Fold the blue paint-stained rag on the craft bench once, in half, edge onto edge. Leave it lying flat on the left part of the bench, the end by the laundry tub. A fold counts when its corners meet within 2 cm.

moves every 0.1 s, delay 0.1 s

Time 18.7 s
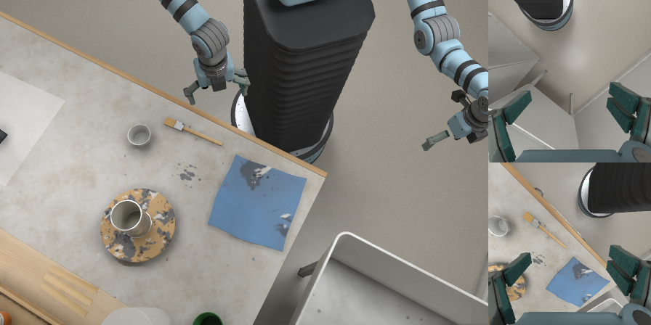C570 R484726379500600499595500530120e447643418 L638747358499600501595500530120e620708414

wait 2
R498499497499500500500
R496499492497500499500
R493499487494500498500
R490499482492501497500
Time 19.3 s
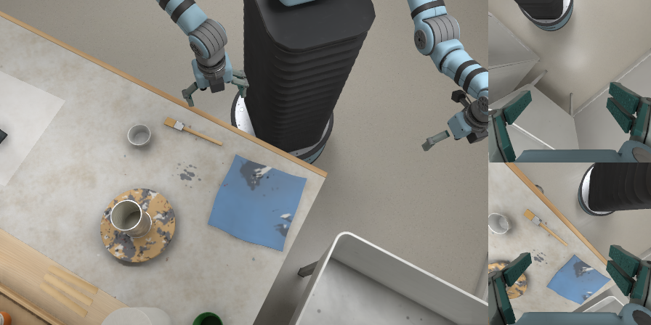C570 R483725376501600497595500530120e445644419 L638747358499600501595501530120e620708414

R487499476490501497500
R485499472488502497500
R483500468486504497500
R482501463485506497500
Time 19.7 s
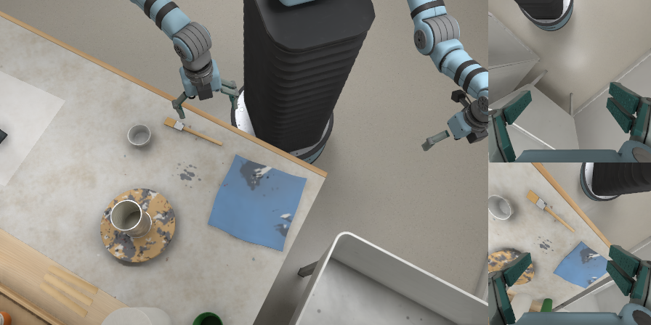C570 R477725366507598483596499529120e436656421 L638747358499600501595500530120e620708414

R481504460484508497500
R482507459484510496500e489567496
R484510458484512495500e496577490
R489513458486513495500e507576485
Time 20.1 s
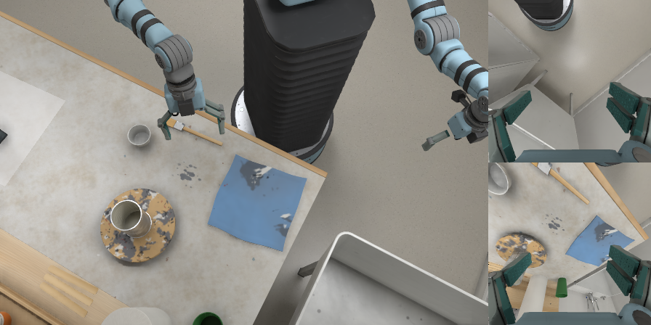C570 R470727350511592462598496518120e430678421 L638747358499600501595501530120e620708414

R495517458488515495500e519574480
R504519460491516494500
R514522463493516494500
R525522465495516494500
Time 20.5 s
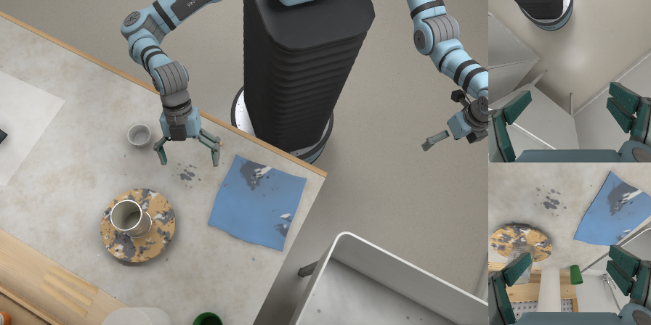C570 R469734334510585449599487499120e437708413 L638747358499600501595500530120e620708414

R535522468498515494500
R545521473500513495500
R552519479502511496500
R557515485503509497500
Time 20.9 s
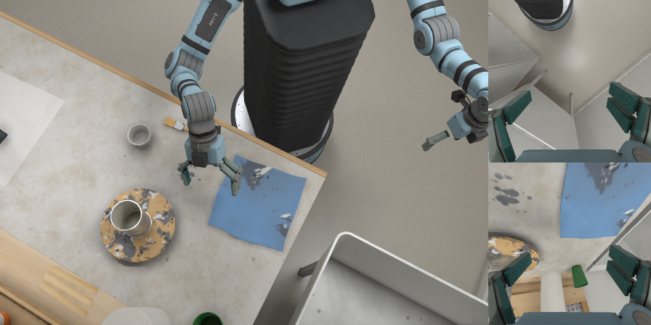C570 R484743321508584447596479480120e460727400 L638747358499600501595500530120e620708414

R562510490504507498500
R563505496504505499500
R562500501505504500500
R558496505505502501500
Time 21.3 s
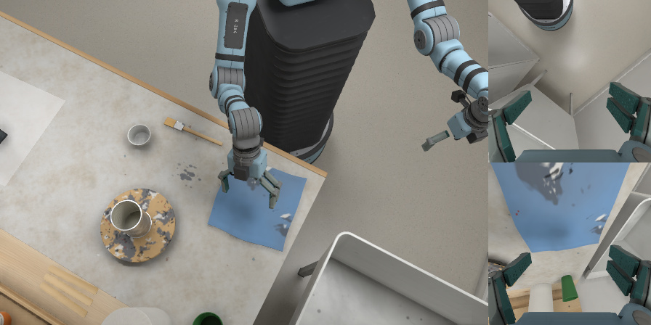C570 R508747318505588452593478470120e489733392 L638747358499600501595500530120e620708414

R552493507504501501500
R544493508503500501500
R535493508
R526493508502499500500
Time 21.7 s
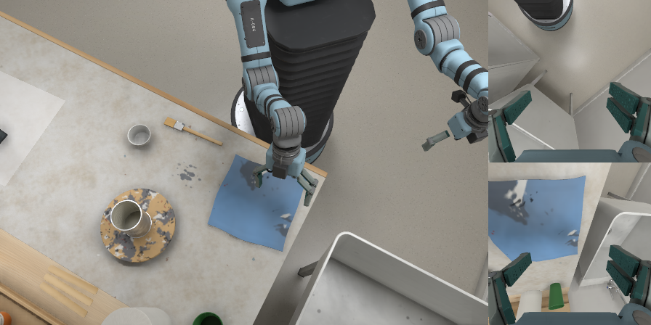C570 R529745321503590457593482467120e511730391 L638747358499600501595500530120e620708414

R517495505
R508497502501500500500
R502499501
hold
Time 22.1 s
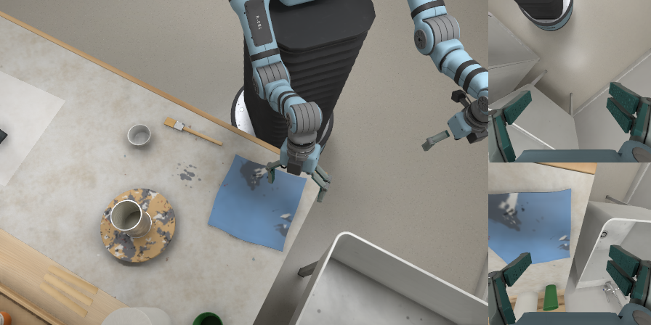C570 R535743323502591459593483467120e518728391 L638747358499600501595500530120e620708414

hold
hold
R499504499501500500460
R498508498503499501460
R497511497504499501460
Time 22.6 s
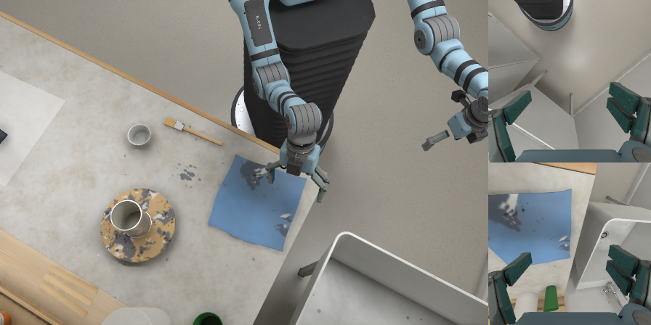C570 R534744323502592460593483467114e518728391 L638747358499600501595500530120e620708414

R497512496504499501460
R496514495505500501461
R496515495505500501500
R496515495505500501500
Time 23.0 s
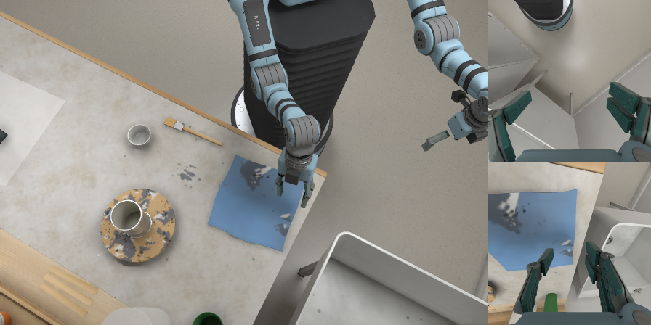C570 R533750321501594467593488467051e517726390 L638747358499600501595500530120e620708414

R497516495505499501500
R497516495505499501500
R497516496505499501500
R497514495505500501500
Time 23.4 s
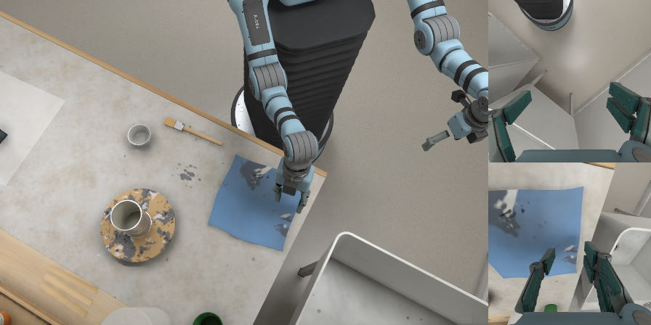C570 R532757319499597475594492467050e516723387 L638747358499600501595500530120e620708414

R497513495504500500500
R498511496503499500500
R498509497502499500500
R499505498
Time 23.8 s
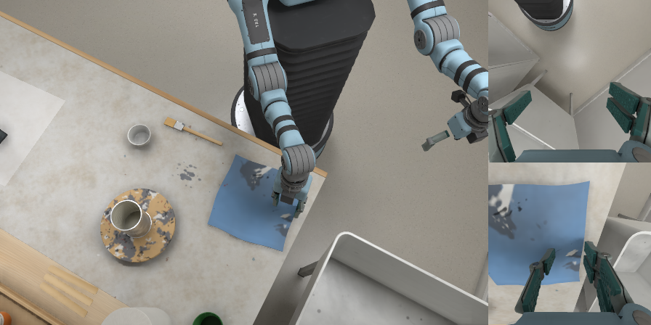C570 R531763317498598481594495467050e515718384 L638747358499600501595500530120e620708414

R499501500500500500500
hold
R500500500
hold
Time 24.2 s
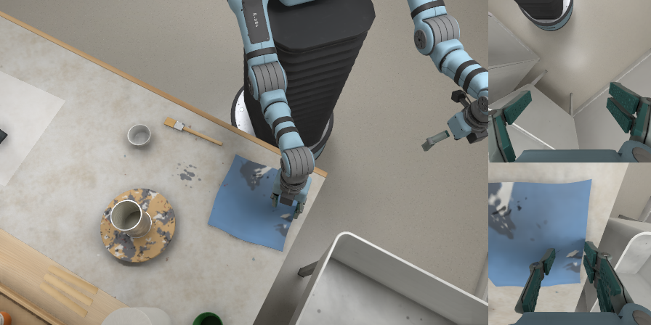C570 R530763317498598482594495467050e515717384 L638747358499600501595500530120e620708414

hold
hold
R499501501
R498503501
R497505501
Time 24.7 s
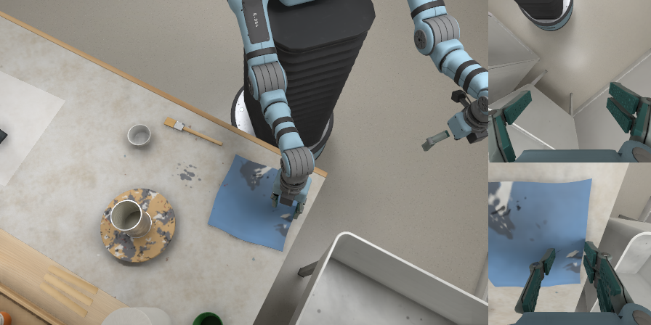C570 R530764317498598481594495467050e515717384 L638747358499600501595500530120e620708414

R498506501
R498506501
R499506500
R500505499
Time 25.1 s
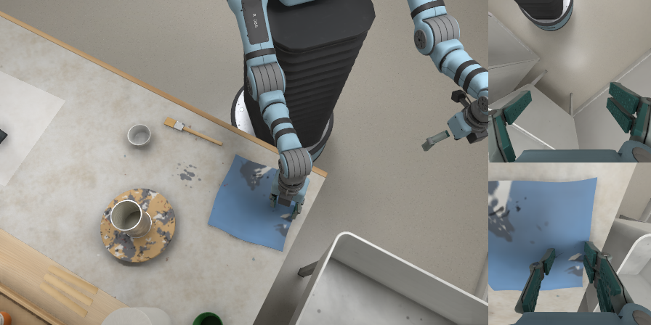C570 R529766317498598482594495467050e514718384 L638747358499600501595500530120e620708414

R501504500
R501503500
R500503500
R500504500
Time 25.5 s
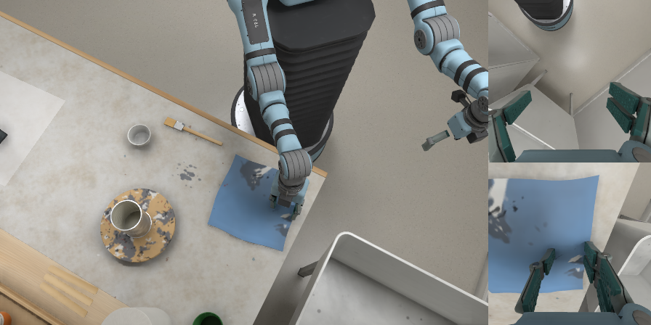C570 R530768317498598482594496467050e514718385 L638747358499600501595500530120e620708414

R500500500
hold
hold
hold
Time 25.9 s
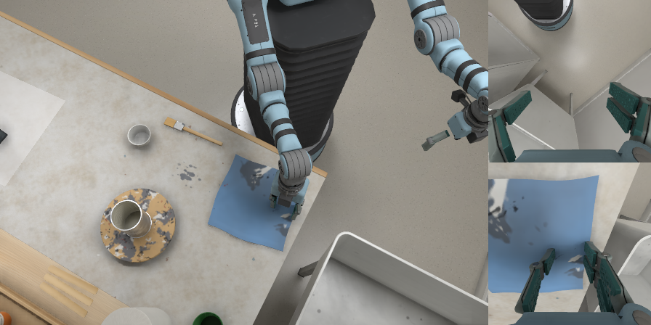C570 R530768317498598482594496467050e514718385 L638747358499600501595500530120e620708414

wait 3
R500502500
hold
R500502500
hold
R500503499
hold
hold
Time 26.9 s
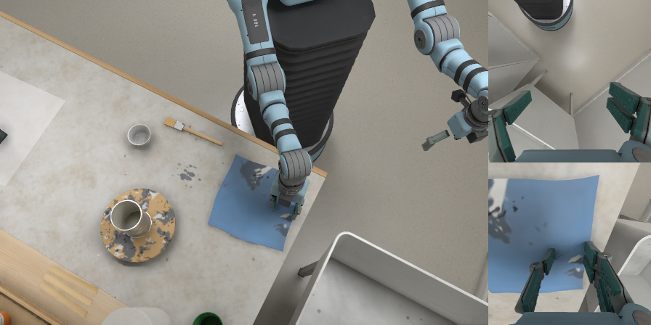C570 R530768317498598481594496467050e514718384 L638747358499600501595500530120e620708414

hold
R500503500500500500490
hold
hold
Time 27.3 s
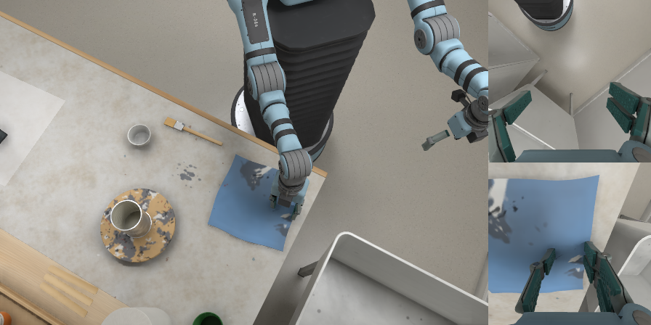C570 R530768317498598481594496467046e514718384 L638747358499600501595500530120e620708414

R500503499500500500497
hold
hold
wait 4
R500504500500500500490
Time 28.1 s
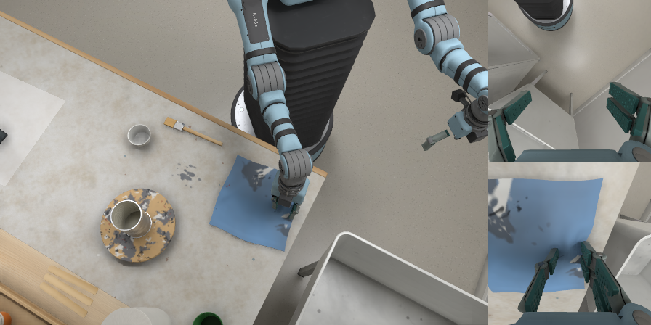C570 R530768317498598481594496467039e514718384 L638747358499600501595500530120e620708414

hold
hold
R499503500
hold
hold
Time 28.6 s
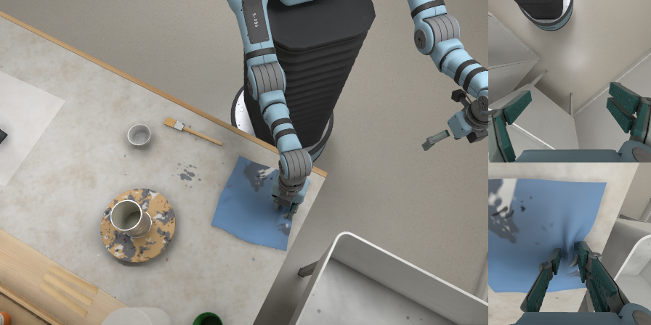C570 R530768317498598481594495467029e514718385 L638747358499600501595500530120e620708414

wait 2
R499504500501500500490
R498504500
R496503501
R496503501
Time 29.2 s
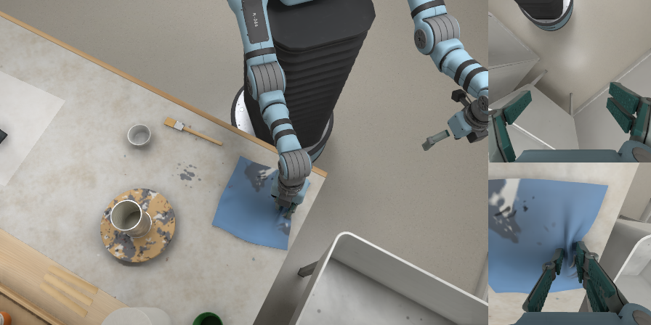C570 R529768317499598482594495467020e514718384 L638747358499600501595501530120e620708414

R497503501
R498503500500500501500
hold
hold
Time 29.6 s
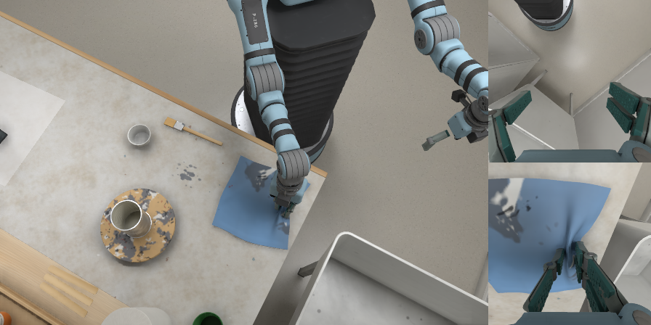C570 R529768317498598482594495467019e514719385 L638747358499600501595501530120e620708414

R498503500500500500490
R497503501
R497504501
R497503501
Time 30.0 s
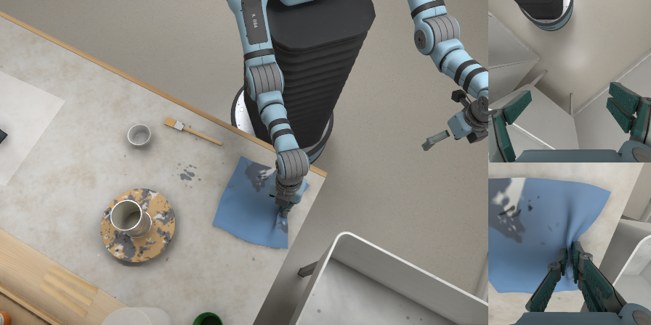C570 R528768317499598481594495467009e513719385 L638747358499600501595500530120e620708414

R496503502
hold
hold
R499503500
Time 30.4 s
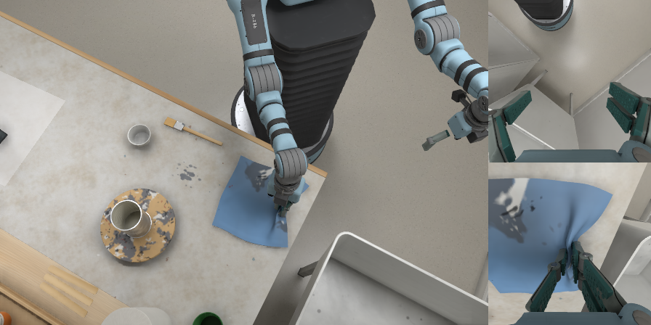C570 R527768317499598481594495467009e513720385 L638747358499600501595501530120e620708414

hold
R499503500500500501495
R498503500500500501495
R498503501
R498503501
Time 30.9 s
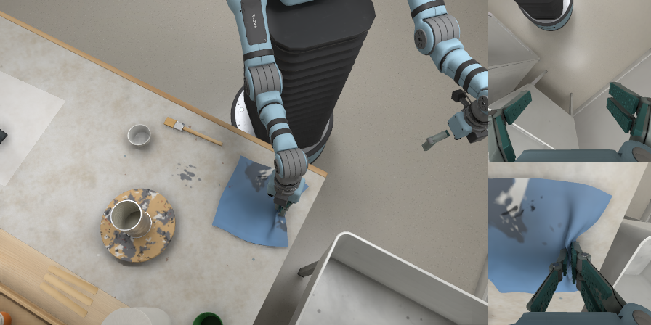C570 R527768317498598481594495467005e513720385 L638747358499600501595501530120e620708414

hold
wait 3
R498499500500500500500
R498495501500500499500
R498492501500500498500
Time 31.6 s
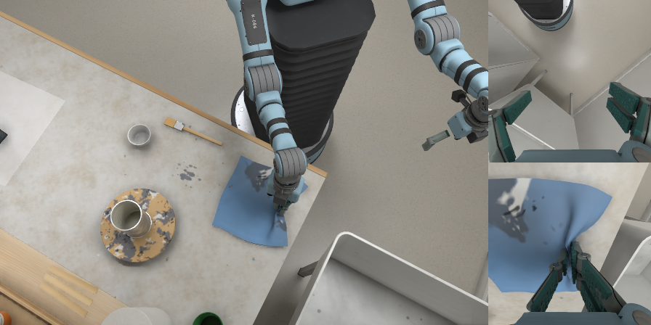C570 R527767318499598481594495467005e512721385 L638747358499600501595501530120e620708414

R498489502499500498500
R497489502499500497500
R497489502499500497500
R496488502499500496500
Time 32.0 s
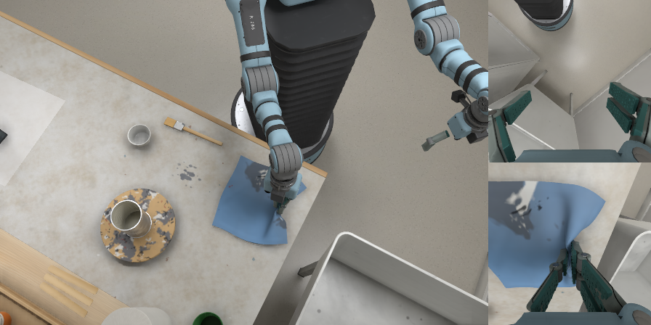C570 R526763318502598480594491467005e511723386 L638747358499600501595500530120e620708414

R495488502499500496500
R494489502499500496500
R493489501499500495500
R494489502499500495500
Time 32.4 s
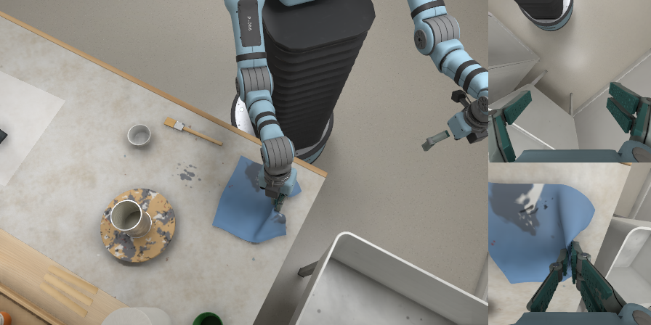C570 R524758319508597478593485467005e507724386 L638747358499600501595500530120e620708414

R494489502499500495500
R493490503499500495500
R492490503498500494500
R492490504498500494500
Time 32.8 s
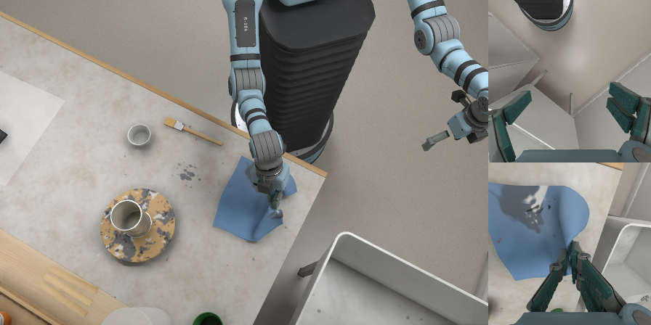C570 R521754320514596476592478468005e502725386 L638747358499600501595501530120e620708414

R492491503498500494500
R491493503498500494500
R491493503498500493500
R491493503498500493500
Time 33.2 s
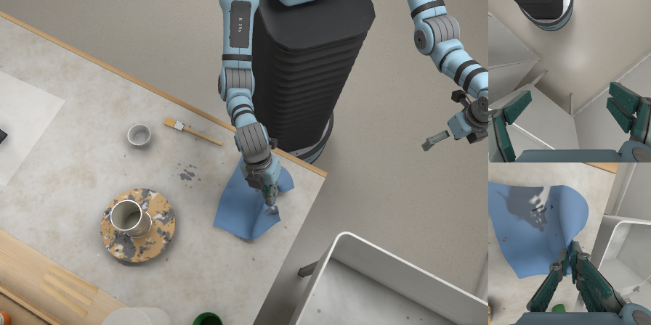C570 R518750321522593472590469469005e495727387 L638747358499600501595501530120e620708414

R491495503499500493500
R494497502
R498499501500500498500
hold
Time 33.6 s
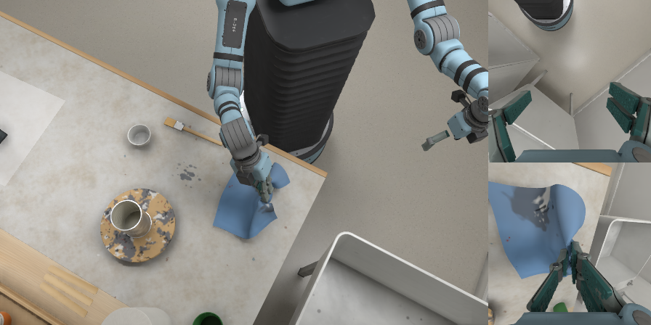C570 R515749322529591471587462469005e488728388 L638747358499600501595500530120e620708414

hold
hold
hold
hold
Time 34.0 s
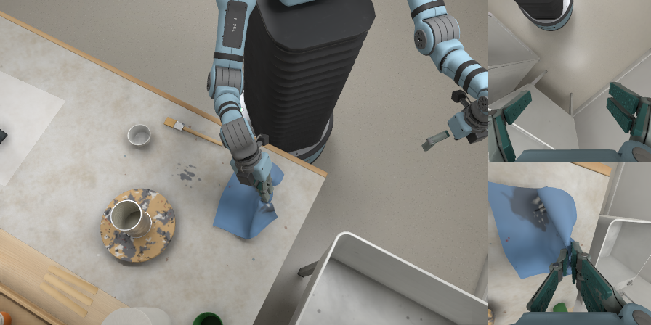C570 R515748322529591471587462469005e488728388 L638747358499600501595500530120e620708414

hold
hold
hold
hold
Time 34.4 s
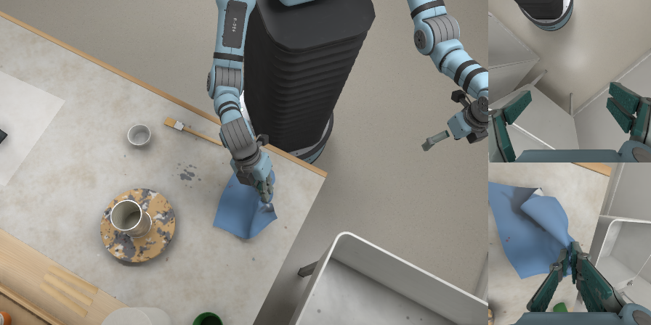C570 R515749322529591471587462469005e488728388 L638747358499600501595500530120e620708414

hold
hold
hold
hold
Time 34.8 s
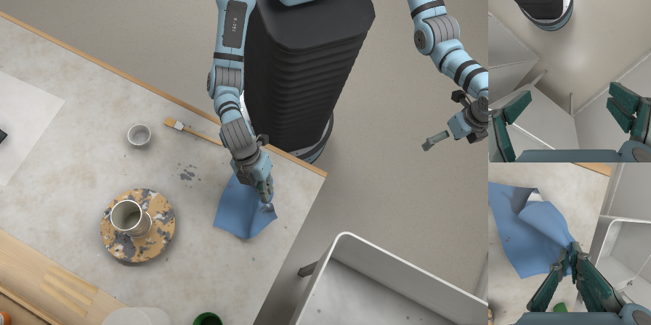C570 R515748322529591471587462469005e488728388 L638747358499600501595500530120e620708414

hold
hold
hold
hold
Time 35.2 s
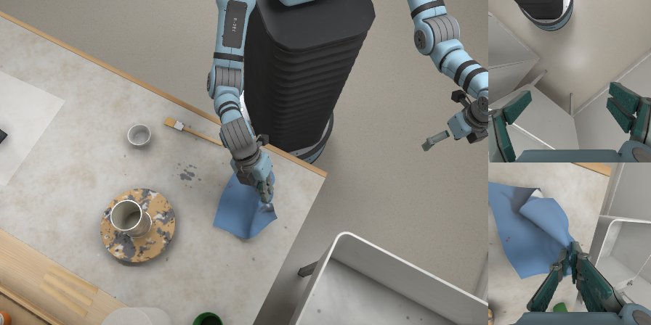C570 R515748322529591471587462469005e488728388 L638747358499600501595500530120e620708414

R493501503497500493500
R487503505495500487500
R483504507494499484500
R484505507494499483500
